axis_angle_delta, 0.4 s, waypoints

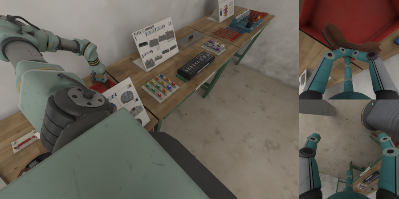R 362 -404 459, 0 0 -100, 0 100 0, 142, tips 0 -82 147, 71 41 147, -71 41 147. L 228 690 103, 6 6 -100, -97 26 -4, 0, tips 0 7 142, 5 2 141, -8 -9 145. Base. Head 48 54. Camera 72 56 676, 39 44 -81, 74 -67 0

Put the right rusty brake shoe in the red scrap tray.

right position: 0.0 -0.1 0.0; rotation: 0.76 -0.65 0.01 0.1
left position: -0.1 -0.6 -2.7; rotation: 0.97 -0.04 0.22 0.1; gripper: 2.6; thumb: 0.0 -2.0 -1.4; index: -2.6 1.0 -2.4; middle: 3.0 2.2 -3.0
base: 0.0 0.0 0.0
